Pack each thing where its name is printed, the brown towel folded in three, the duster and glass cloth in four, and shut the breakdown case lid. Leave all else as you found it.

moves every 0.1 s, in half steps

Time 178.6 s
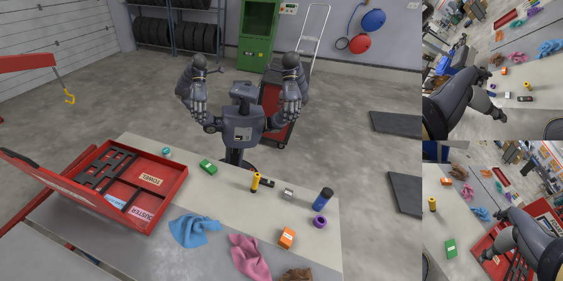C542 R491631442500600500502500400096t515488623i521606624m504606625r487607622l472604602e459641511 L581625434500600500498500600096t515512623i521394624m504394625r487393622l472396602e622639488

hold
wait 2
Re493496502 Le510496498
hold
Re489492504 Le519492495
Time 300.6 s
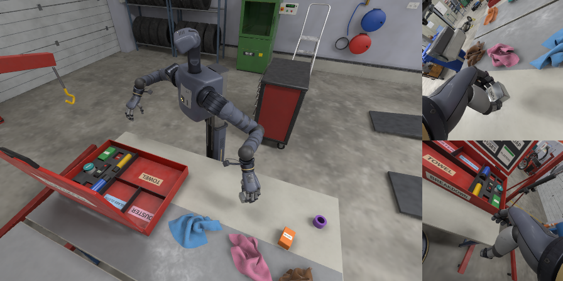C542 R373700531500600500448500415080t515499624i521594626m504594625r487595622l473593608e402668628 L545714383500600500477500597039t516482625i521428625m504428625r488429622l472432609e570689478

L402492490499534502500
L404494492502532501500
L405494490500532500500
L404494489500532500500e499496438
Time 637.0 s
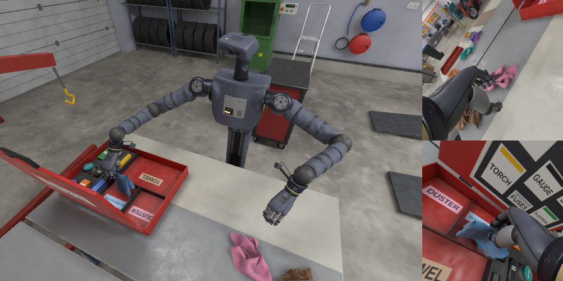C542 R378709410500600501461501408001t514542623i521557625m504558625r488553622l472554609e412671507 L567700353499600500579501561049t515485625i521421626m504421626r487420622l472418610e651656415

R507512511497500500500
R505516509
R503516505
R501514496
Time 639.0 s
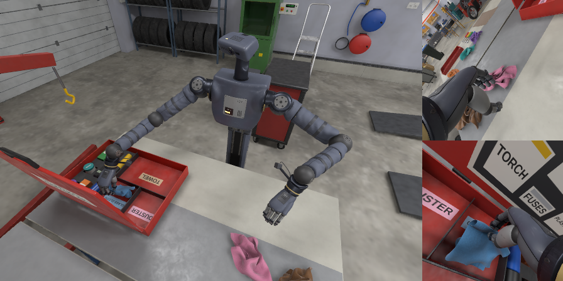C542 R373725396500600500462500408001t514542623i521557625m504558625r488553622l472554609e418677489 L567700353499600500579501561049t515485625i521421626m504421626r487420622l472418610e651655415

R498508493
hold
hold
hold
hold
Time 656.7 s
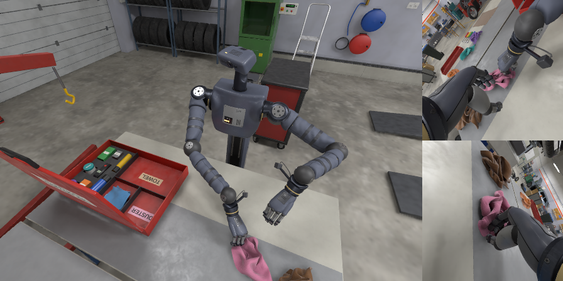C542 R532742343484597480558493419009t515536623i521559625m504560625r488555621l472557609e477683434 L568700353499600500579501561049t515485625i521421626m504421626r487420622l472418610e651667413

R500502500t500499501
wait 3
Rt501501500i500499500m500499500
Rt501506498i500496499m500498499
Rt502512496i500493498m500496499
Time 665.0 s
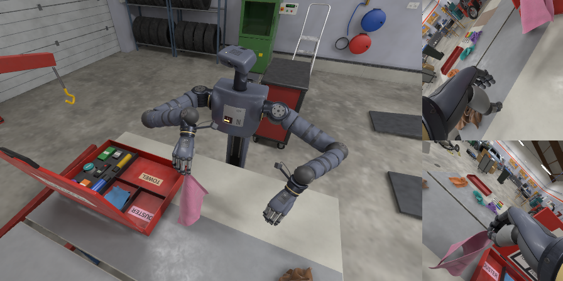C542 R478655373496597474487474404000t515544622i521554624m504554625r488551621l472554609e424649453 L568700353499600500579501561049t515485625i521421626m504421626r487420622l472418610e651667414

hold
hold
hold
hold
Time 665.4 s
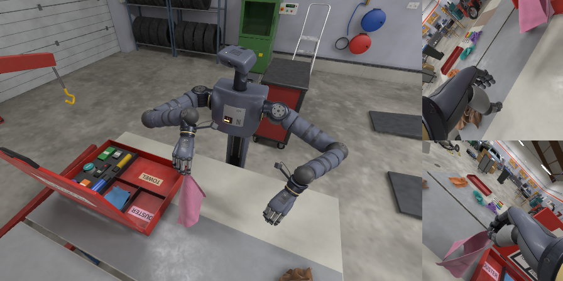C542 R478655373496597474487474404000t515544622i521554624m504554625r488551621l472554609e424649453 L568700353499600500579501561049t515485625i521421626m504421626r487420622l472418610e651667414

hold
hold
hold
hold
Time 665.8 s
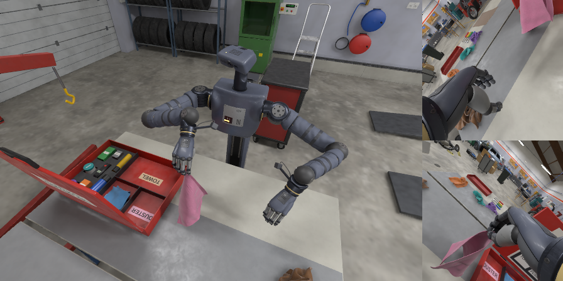C542 R478655373496597474487474404000t515544622i521554624m504554625r488551621l472554609e424649453 L568700353499600500579501561049t515485625i521421626m504421626r487420622l472418610e651667414

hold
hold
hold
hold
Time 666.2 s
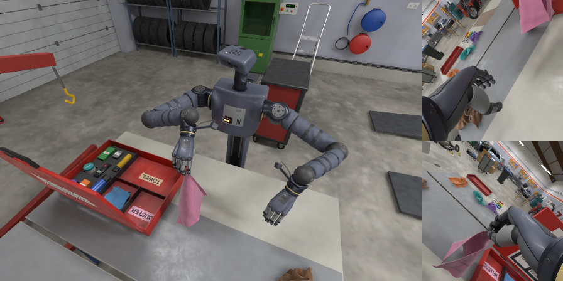C542 R478655373496597474487474404000t515544622i521554624m504554625r488551621l472554609e424649453 L568700353499600500579501561049t515485625i521421626m504421626r487420622l472418610e651667414

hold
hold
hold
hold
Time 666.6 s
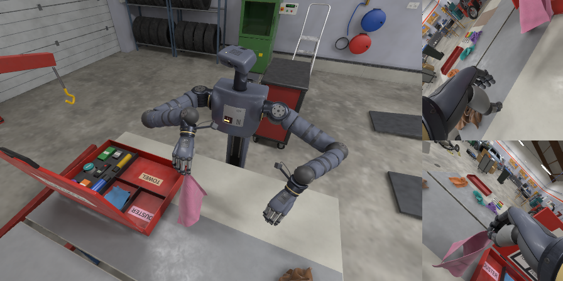C542 R478655373496597474487474404000t515544622i521554624m504554625r488551621l472554609e424649453 L568700353499600500579501561049t515485625i521421626m504421626r487420622l472418610e651667414

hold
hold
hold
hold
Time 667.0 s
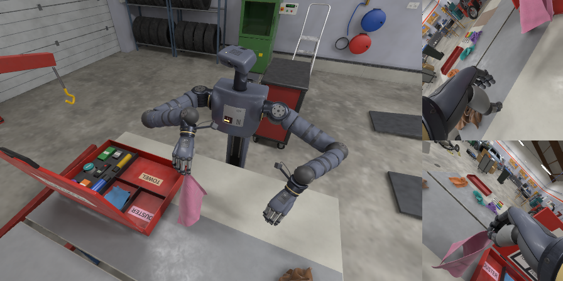C542 R478655373496597474487474404000t515544622i521554624m504554625r488551621l472554609e424649453 L568700353499600500579501561049t515485625i521421626m504421626r487420622l472418610e651667414

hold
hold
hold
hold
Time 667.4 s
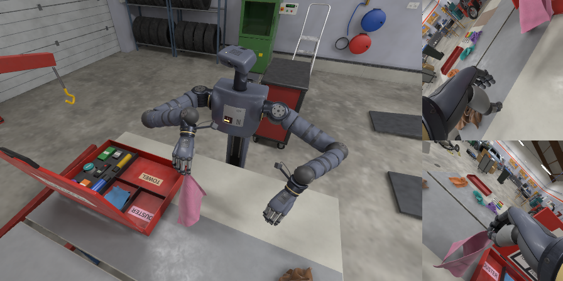C542 R478655373496597474487474404000t515544622i521554624m504554625r488551621l472554609e424649453 L568700353499600500579501561049t515485625i521421626m504421626r487420622l472418610e651667414

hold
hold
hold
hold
L496500502503498503500
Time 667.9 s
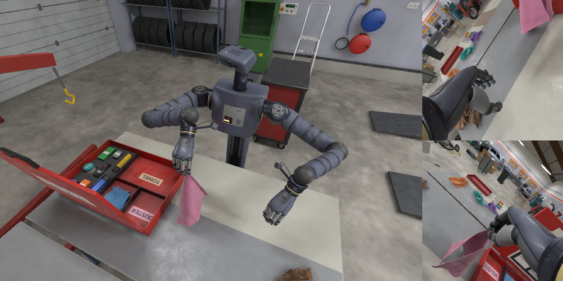C542 R478655373496597474487474404000t515544622i521554624m504554625r488551621l472554609e424649453 L568700353499600500579501561049t515485625i521421626m504421626r487420622l472418610e651667414

L492500504505498507500
L487502507507496511500
L482504509511494514500t500498500i500501500m500501500r500501500l500501500
L474504513516492521500t500499500
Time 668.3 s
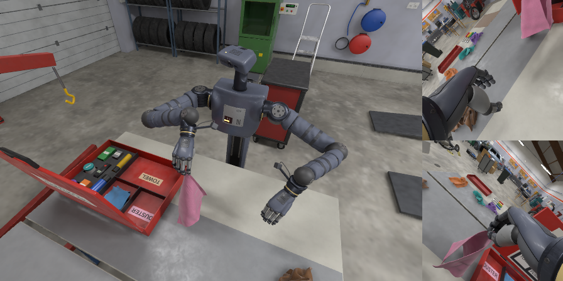C542 R478655373496597474487474404000t515544622i521554624m504554625r488551621l472554609e424649453 L565700354493600504577503563049t515485625i521421626m504421626r487420622l472418610e650668414

L469504513518490525500t500499500r500502500l500502500
L469504513520488526500i500501500m500501500r500501500
L470506515520488526500t500499500r500501500
L470506515518490525500i500501500m500501500
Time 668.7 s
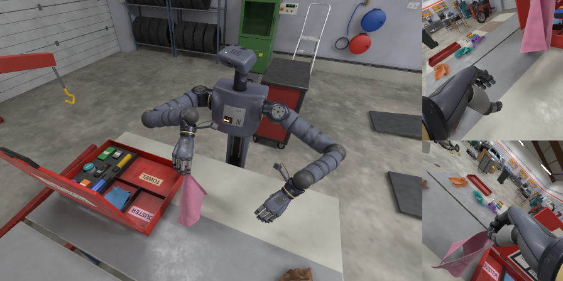C542 R478655373496597474487474404000t515544622i521554624m504554625r488551621l472554609e424649453 L558701358475595517571507570047t515484625i521422626m504422626r487422622l472420610e650670415

L469506513518490525500r500501500l500501500
L467506515520490526500t500495499i500503499m500502499r500501500
L469508516520490526500t500499500i500501500m500501500r500502500
L469508516521490525500t500495500i500503500m500502500l500501500
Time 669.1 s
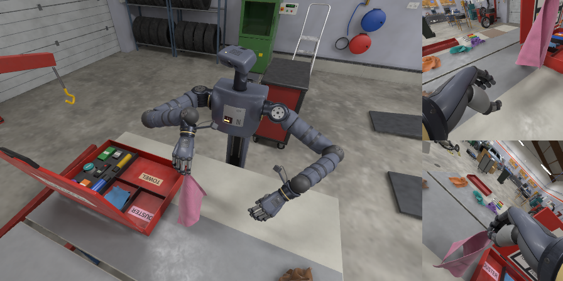C542 R478655373496597474487474404000t515544622i521554624m504554625r488551621l472554609e424649453 L550702361455585527564509576043t515481624i521424625m504423625r487423622l472421610e650674416

L467506515520490524500t500501500i500500501m500501500
L467506515518488525500i500501500
L468508518520488526500t500501500m500501500r500501500l500501500
L468508518518490525500
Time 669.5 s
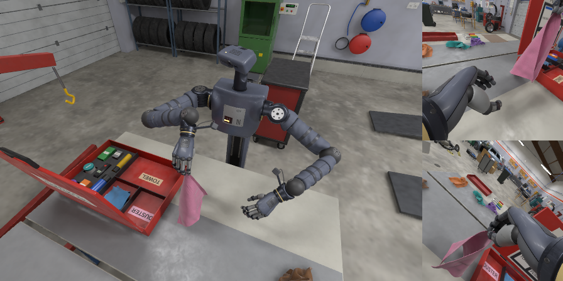C542 R478655373496597474487474404000t515544622i521554624m504554625r488551621l472554609e424649453 L542703366436568536555508583041t515482624i521425626m504425625r487424622l472422610e649679418

L467508515517490524500t500501500i500501500r500501500l500502500
L465508515515492520500t500495500i500503500m500501500r500501500
L463510517513494516500t500498500i500501500m500501500r500501500
L463510517510494513500t500494499i500503499m500502499r500501500
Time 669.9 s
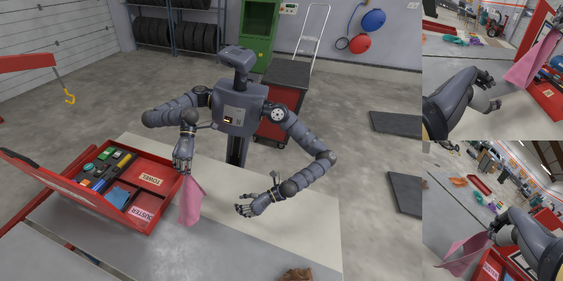C542 R478655373496597474487474404000t515544622i521554624m504554625r488551621l472554609e424649453 L534705369425553538549506587037t515479624i521427625m504426625r487425622l472424610e647685419

L463510517508494512500t500501500i500501500m500501500r500501500l500501500
L462508515507496511500t500501500i500500501m500501500r500501500
L461508517507496511500i500499500m500499500r500502500l500501500
L462508515508496509500m500501500r500501500
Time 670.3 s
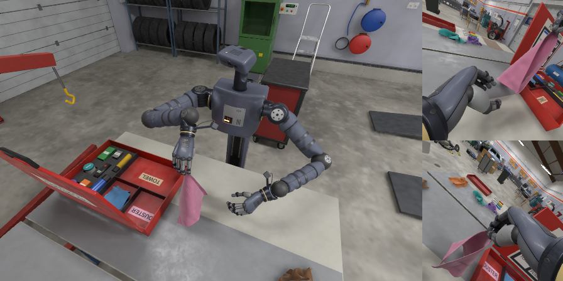C542 R478655373496597474487474404000t515544622i521554624m504554625r488551621l472554609e424649453 L525706373419544538545505589036t515479624i521428626m504427625r487427622l472425610e643690419

L462510515508496509500i500501500m501500500r500501500l501501500e481520495
L462510515507496511500t500496500i500504500m500501500e481522495
L462510515507496511500t500498500i500501500m500502500r500501500l500502500
L462510515510496510500t500495500i500502500
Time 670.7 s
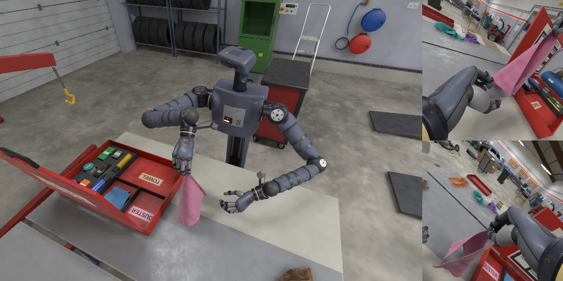C542 R478655373496597474487474404000t515544622i521554624m504554625r488551621l472554609e425650452 L516708376415535538542503591032t515477624i521430625m504428625r487428622l473426610e638695418

L463510517508496509500t500500501i500499500r500501500
L467508515507496508500t500501500m500501500
L473506511507496508500
L481506508503496505500
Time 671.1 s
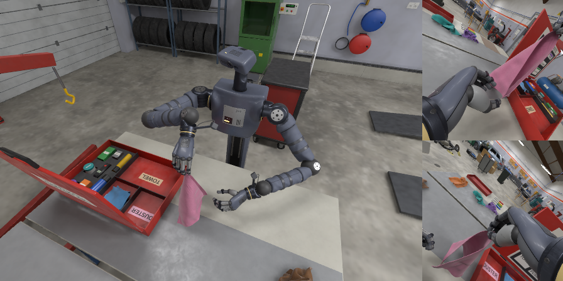C542 R478655373496597474487474404000t515544622i521554624m504554625r488551621l472554609e425650452 L509709379412528538539500592032t515477624i521429625m504429625r487429622l472427610e633701419

L488504506502498504500
hold
hold
hold
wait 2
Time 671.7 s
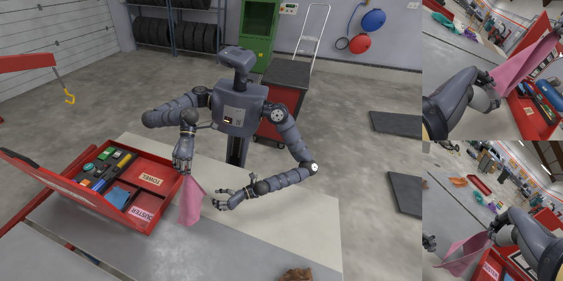C542 R478655373496597474487474404000t515544622i521554624m504554625r488551621l472554609e425650452 L507710380411526537539500592032t515477624i521429625m504430625r487429622l472427610e631703420

L493502502t500498500i500501500r500502500l500502500
L485506506t501493499i500504500m500502500r500503500l500503500
L481510508t500499500i500501500m500501500
L479510506t500495499i500503499m500502499r500503500l500503500
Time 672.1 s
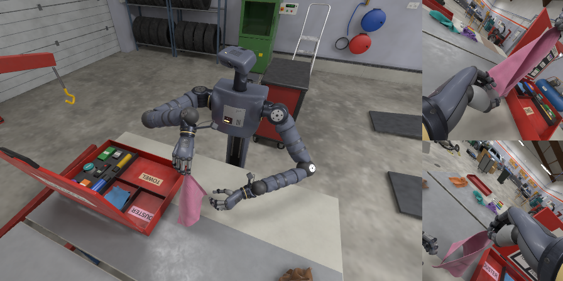C542 R478655373496597474487474404000t515544622i521554624m504554625r488551621l472554609e425650452 L505711381411526537539500592026t516473624i521432625m504431625r487431622l472429610e629705420

L477510507t499500501i500502500m500503500
L478510508t500498500m500501500r500502500l501502500
L480510509t501493499i500504500m500502500
L481508508t500498500i500501500m499500500
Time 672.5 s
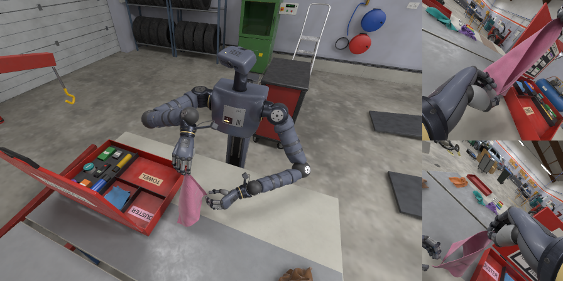C542 R478655373496597474487474404000t515544622i521554624m504554625r488551621l472554609e425650452 L499714383411526537539500592019t516469623i521435625m504433625r487434622l473432610e624709421

L482506506t500493498i500503499m500502499
L485504506t500501500i500501500m500500501
L485504506t500504501i500499501m500501501
L485504506i500498501
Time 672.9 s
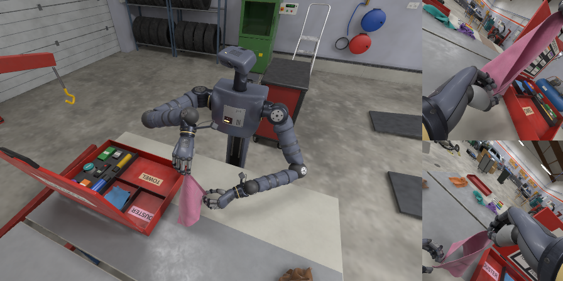C542 R478655373496597474487474404000t515544622i521554624m504554625r488551621l472554609e425650452 L496715384411526537539500592020t515470624i521435625m504434626r487434622l473432610e621712422

L488504506m500501500
L491502505
L495500503
hold
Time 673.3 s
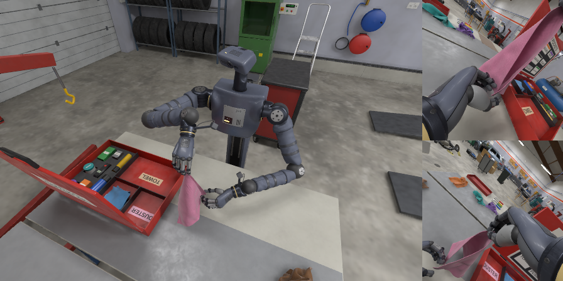C542 R478655373496597474487474404000t515544622i521554624m504554625r488551621l472554609e425650452 L494715385411526537539500592022t515472624i521435626m504434626r487434622l473432610e619713423

L500500500
hold
hold
hold
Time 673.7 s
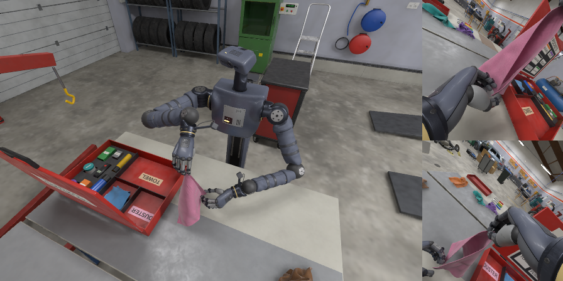C542 R478655373496597474487474404000t515544622i521554624m504554625r488551621l472554609e425650452 L494715385411526537539500592022t515472624i521435626m504434626r487434622l473432610e618713423

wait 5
L499502502
L496502502
L496502502498500499500
L496502502
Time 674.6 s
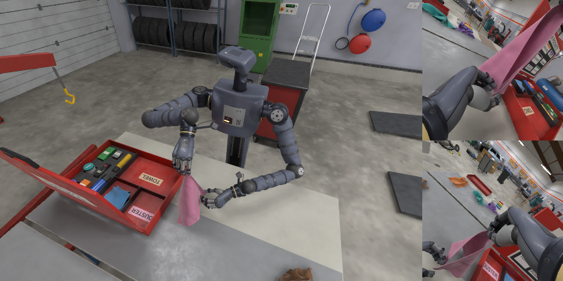C542 R478655373496597474487474404000t515544622i521554624m504554625r488551621l472554609e425650452 L493716385411526537539500592022t515472624i521435626m504434626r487434622l473432610e618714423

L497504503
L497504503
hold
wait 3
Lt500495500i500506500m500506500r500505500l500505500
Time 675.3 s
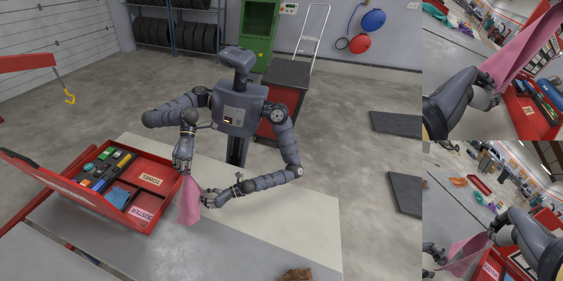C542 R478655373496597474487474404000t515544622i521554624m504554625r488551621l472554609e425650452 L493716385411526537539500592022t515472624i521435626m504434626r487434622l473432610e617714424

hold
Lt500495500i500506500m500506500r500505500l500506500
Lt500496500i500506500m500506500r500505500l500506500
Lt500496500i500506500m500506500r500505500l500506500
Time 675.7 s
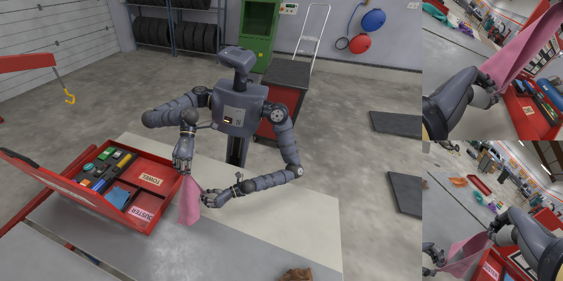C542 R478655373496597474487474404000t515544622i521554624m504554625r488551621l472554609e425650452 L493716385411526537539500592009t515466624i521442626m504442626r487440622l473439610e617714424

Lt500496500i500507500m500506500r500505500l500506500
Lt500495500i500507499m500506499r500506500l500506500
Lt499495500i500507499m500506500r500506500l500506499
Lt499495500i500506499m500506500r500506500l500506499
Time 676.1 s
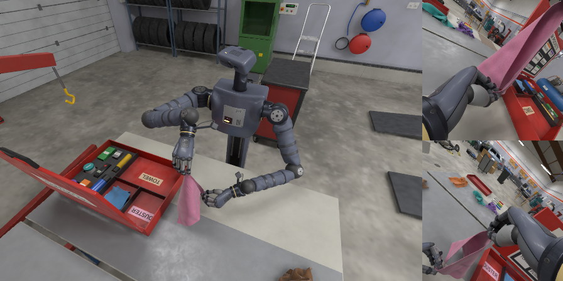C542 R478655373496597474487474404000t515544622i521554624m504554625r488551621l472554609e425650452 L493716385411526537539500592000t515462625i522448626m504450625r487447622l472447609e617714424

Lt500493500r500506500
Lt501492499
Lt501491499
Lt502489496i499505498m501503498
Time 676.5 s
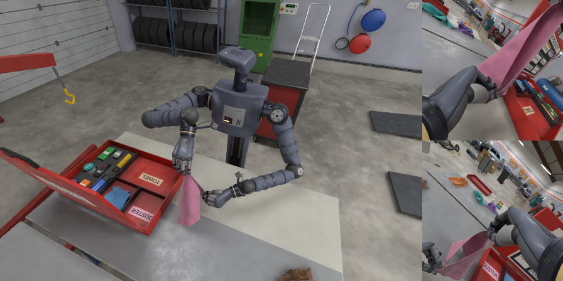C542 R478655373496597474487474404000t515544622i521554624m504554625r488551621l472554609e425650452 L493716385411526537539500592000t514460626i522448626m504452626r487453622l472451609e617714424

Lt502482493i498511496m501505497
Lt503476490i498514494m501506496
hold
L504498498t503478492
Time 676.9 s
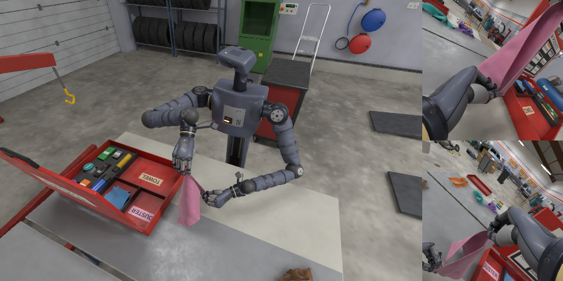C542 R478655373496597474487474404000t515544622i521554624m504554625r488551621l472554609e425650452 L493716385411526537539500592000t514457625i523450626m504453626r487453622l472451609e617714424

L509498495i496512495
L515496494
L517496495
L518494494502500501500
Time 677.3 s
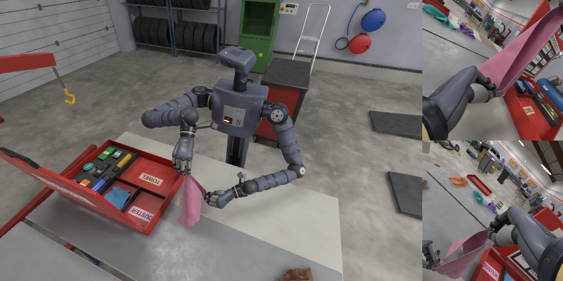C542 R478655373496597474487474404000t515544622i521554624m504554625r488551621l472554609e425650452 L496715384411526537539501592000t513456625i521449626m504451626r487453622l472451609e620712423

L516496493
L516496493
L516496493
L515496494
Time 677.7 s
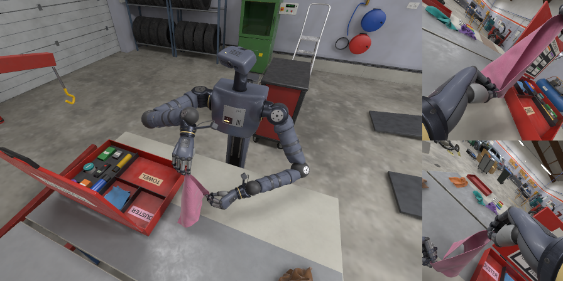C542 R478655373496597474487474404000t515544622i521554624m504554625r488551621l472554609e425650452 L499714382411526537538500592000t513456625i521449626m504451626r487453622l472451609e624709422

L511496496
L507498498
hold
hold
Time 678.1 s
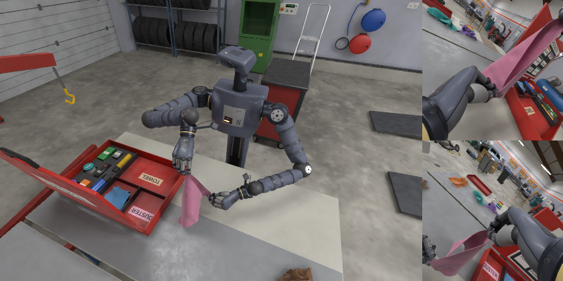C542 R478655373496597474487474404000t515544622i521554624m504554625r488551621l472554609e425650452 L501714382411526537539500592000t513456625i521449626m504451626r487453622l472451609e625708421

hold
hold
hold
hold
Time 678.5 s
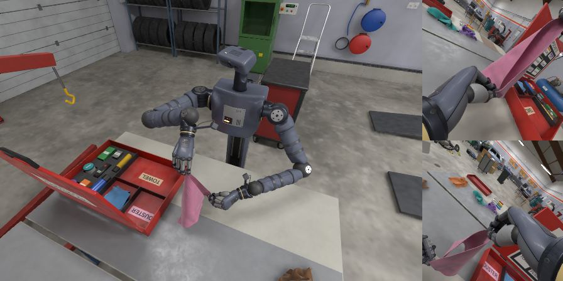C542 R478655373496597474487474404000t515544622i521554624m504554625r488551621l472554609e425650452 L501714382411526537539500592000t513456625i521449626m504451626r487453622l472451609e625708421

hold
hold
hold
hold
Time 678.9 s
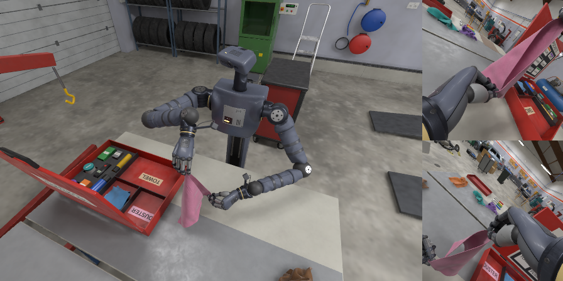C542 R478655373496597474487474404000t515544622i521554624m504554625r488551621l472554609e425650452 L501714382411526537539500592000t513456625i521449626m504451626r487453622l472451609e625708421

hold
hold
L504496498500500497500
L509492495497498495500
R499500502500502500500 L519486489495498491500
